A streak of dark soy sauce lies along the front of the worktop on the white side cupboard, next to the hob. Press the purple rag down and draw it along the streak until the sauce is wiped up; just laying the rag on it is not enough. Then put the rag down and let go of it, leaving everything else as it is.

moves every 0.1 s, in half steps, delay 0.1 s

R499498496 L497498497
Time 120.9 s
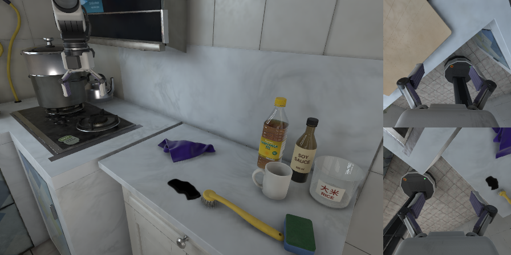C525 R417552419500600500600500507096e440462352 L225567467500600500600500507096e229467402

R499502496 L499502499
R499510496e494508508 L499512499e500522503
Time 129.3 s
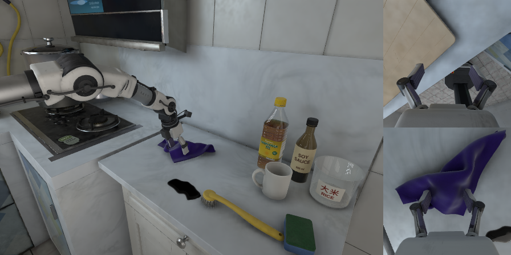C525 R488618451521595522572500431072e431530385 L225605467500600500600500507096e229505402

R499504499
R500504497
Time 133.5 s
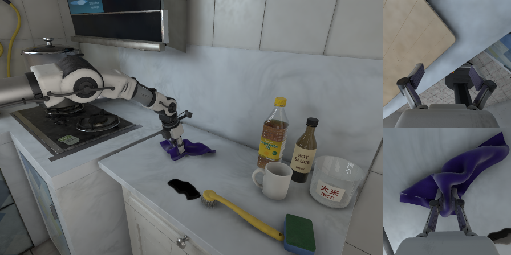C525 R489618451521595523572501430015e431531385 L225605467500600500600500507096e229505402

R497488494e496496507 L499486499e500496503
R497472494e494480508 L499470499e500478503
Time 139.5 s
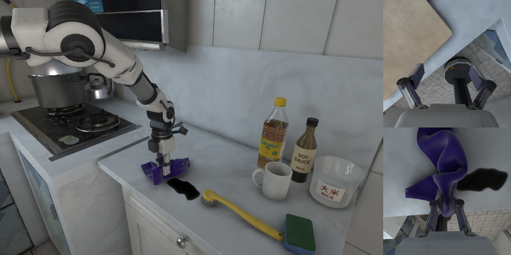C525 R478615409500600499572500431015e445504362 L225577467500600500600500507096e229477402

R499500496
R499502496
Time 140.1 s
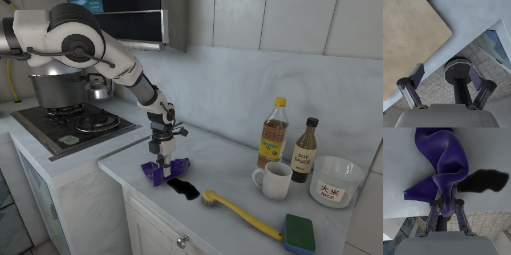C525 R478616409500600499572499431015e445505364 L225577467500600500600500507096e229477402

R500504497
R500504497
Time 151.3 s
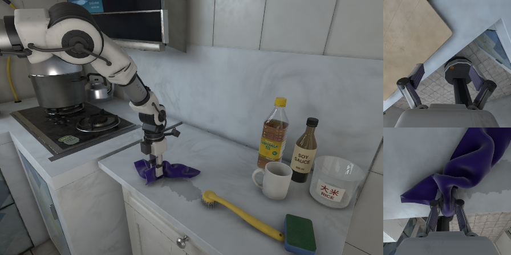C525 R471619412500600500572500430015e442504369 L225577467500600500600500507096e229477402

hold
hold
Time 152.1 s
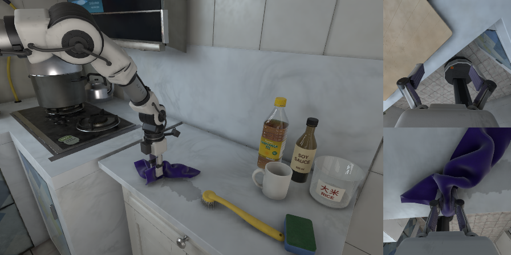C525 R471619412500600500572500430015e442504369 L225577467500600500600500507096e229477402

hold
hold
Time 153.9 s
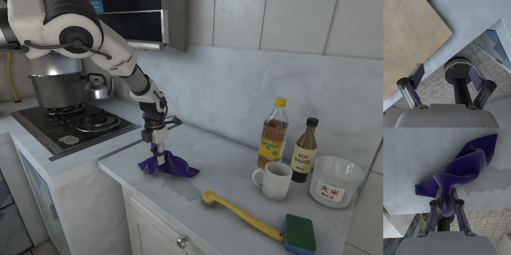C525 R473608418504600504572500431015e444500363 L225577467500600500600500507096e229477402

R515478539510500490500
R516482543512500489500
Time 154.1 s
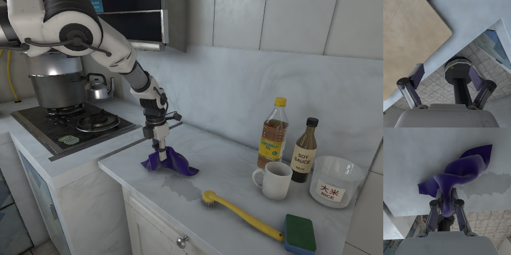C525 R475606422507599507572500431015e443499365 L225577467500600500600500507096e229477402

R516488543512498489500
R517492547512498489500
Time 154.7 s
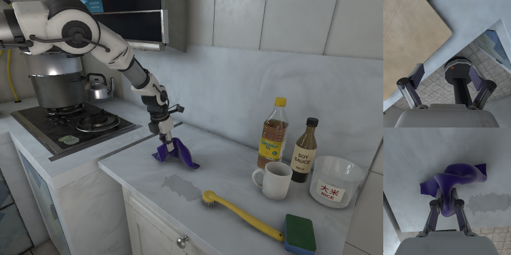C525 R480607436517597518572500431015e436501377 L225577467500600500600500507096e229477402

R515518536509500492500
R512520530509500492500
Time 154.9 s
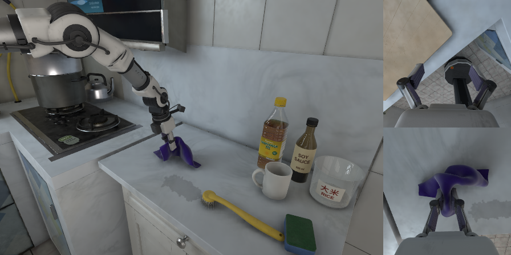C525 R482609440520596521572500431015e434505382 L225577467500600500600500507096e229477402

R509522524507500493500
R505522520506498494500
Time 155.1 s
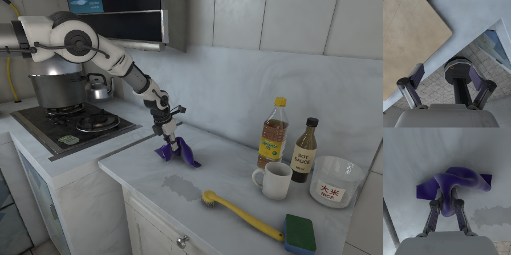C525 R483611443522595523572500431015e432508385 L225577467500600500600500507096e229477402

R504524516
R501522510503500497500
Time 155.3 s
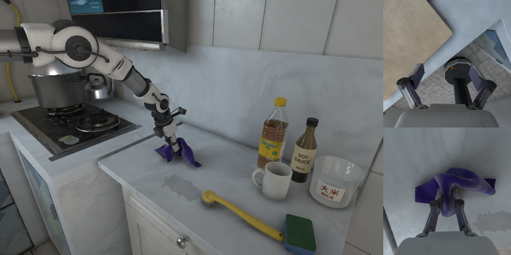C525 R484614445523594524573500431015e430512387 L225577467500600500600500507096e229477402

R501520504
R499510501
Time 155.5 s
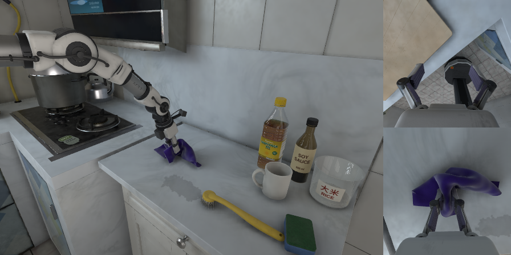C525 R484616446523594524572500431015e429515388 L225577467500600500600500507096e229477402

R499502499
hold
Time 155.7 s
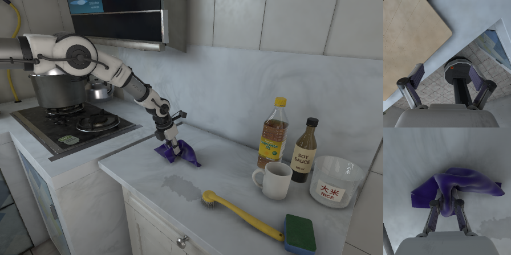C525 R484617447523594525572500431015e428516388 L225577467500600500600500507096e229477402

hold
hold
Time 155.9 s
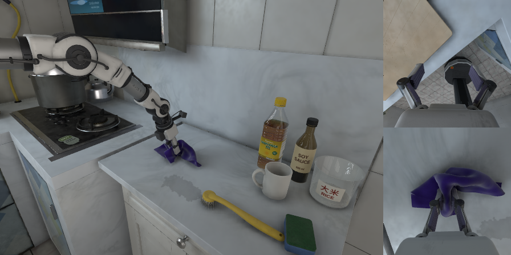C525 R484617447523594525572500431015e428516388 L225577467500600500600500507096e229477402

R496496496500500500525
R496494496500500500540
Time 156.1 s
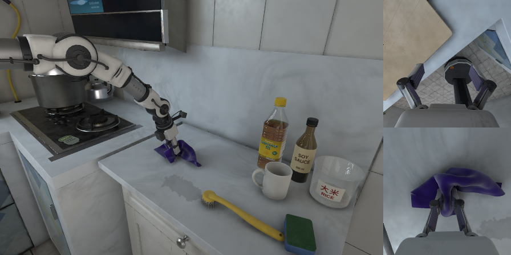C525 R484617447523594525572500431017e428516388 L225577467500600500600500507096e229477402

R496492496501500499540
R497490494501500499540
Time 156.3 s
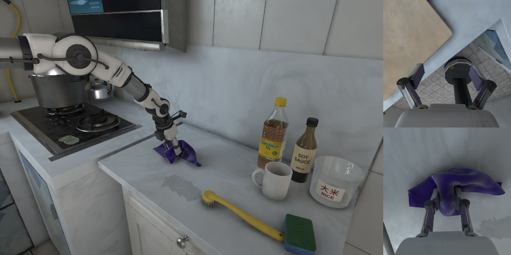C525 R484617446523594525572500431054e428516388 L225577467500600500600500507096e229477402

R496484493500500500526
R495476491
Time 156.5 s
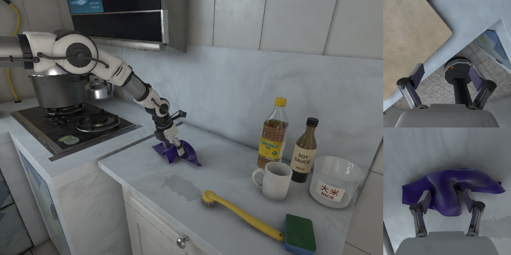C525 R484616446523594525572500431080e429514388 L225577467500600500600500507096e229477402

R490466490
R488456487
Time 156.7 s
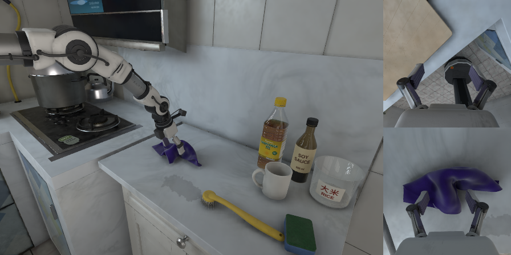C525 R483613446523594525572500431080e430511386 L225577467500600500600500507096e229477402

R483446483
R484438480
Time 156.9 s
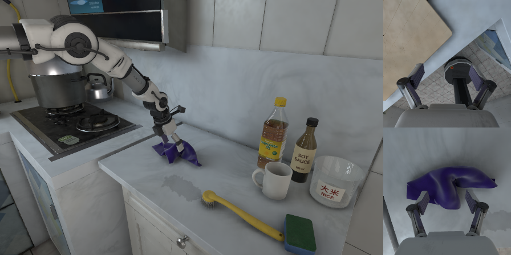C525 R482608444523594525572500431080e433505383 L225577467500600500600500507096e229477402

R482430478
R481426480
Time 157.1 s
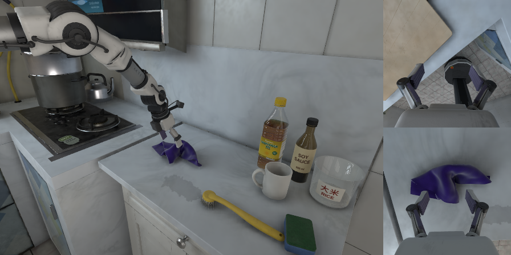C525 R481602443523594525572501431080e436499378 L225577467500600500600500507096e229477402

R478426480
R478430480
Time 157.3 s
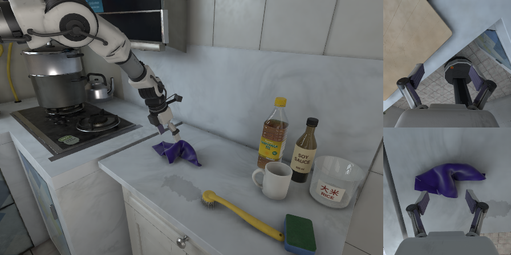C525 R479595441523594525572501431080e439494372 L225577467500600500600500507096e229477402

R479438478
R482446481
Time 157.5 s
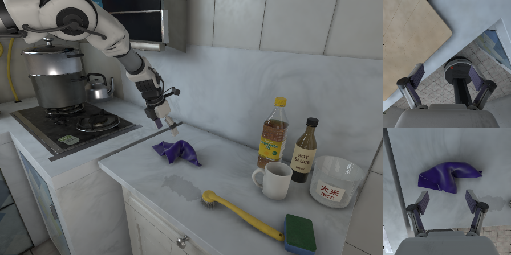C525 R477589440523594525572501431080e442491365 L225577467500600500600500507096e229477402

R486460486
R489470488
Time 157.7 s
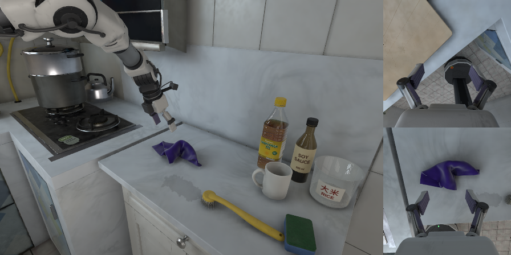C525 R476585439523594525572501431080e443490361 L225577467500600500600500507096e229477402

hold
R497490494
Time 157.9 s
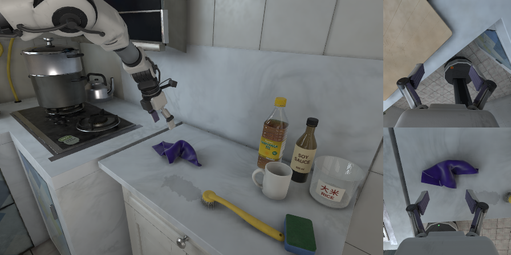C525 R475583438523594525572500431080e444490359 L225577467500600500600500507096e229477402

hold
hold
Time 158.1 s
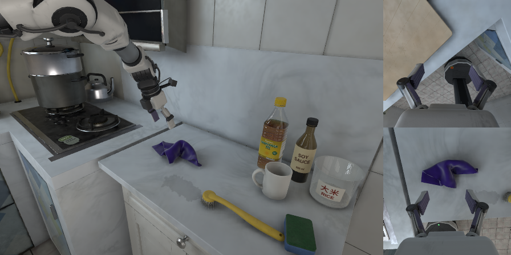C525 R476583438523594525572500431080e444490359 L225577467500600500600500507096e229477402

hold
hold
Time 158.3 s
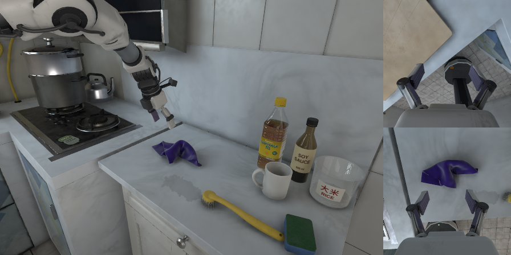C525 R476583438523594525572500431080e444490359 L225577467500600500600500507096e229477402

hold
hold
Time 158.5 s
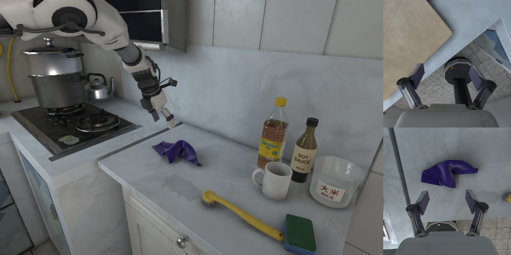C525 R476583438523594525572500431080e444490359 L225577467500600500600500507096e229477402

hold
hold
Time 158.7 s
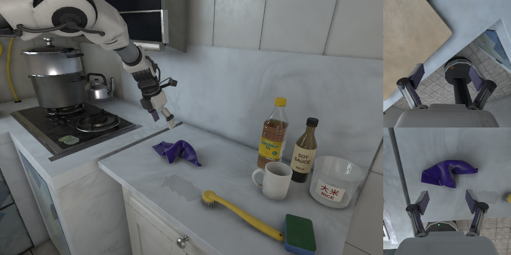C525 R476583438523594525572500431080e444490359 L225577467500600500600500507096e229477402

hold
hold
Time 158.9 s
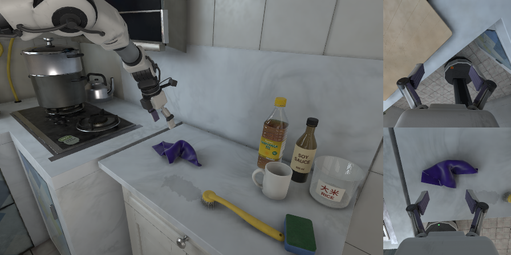C525 R476583438523594525572500431080e444490359 L225577467500600500600500507096e229477402

hold
hold
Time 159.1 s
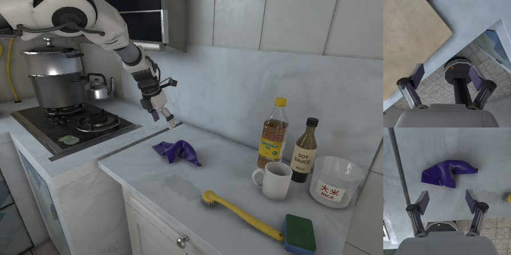C525 R476583438523594525572500431080e444490359 L225577467500600500600500507096e229477402

hold
hold
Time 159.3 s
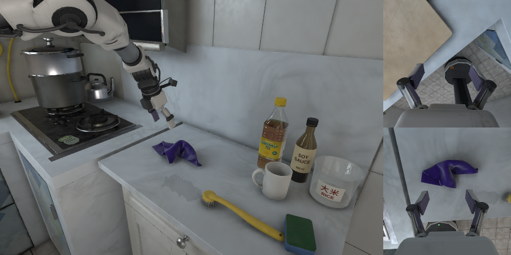C525 R476583438523594525572500431080e444490359 L225577467500600500600500507096e229477402

hold
hold
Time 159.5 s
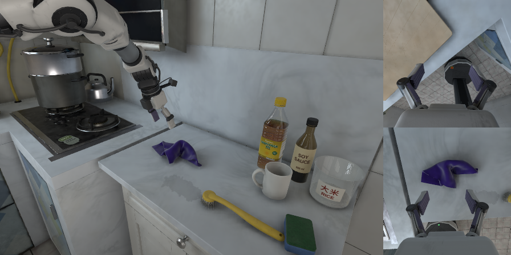C525 R476583438523594525572500431080e444490359 L225577467500600500600500507096e229477402

done
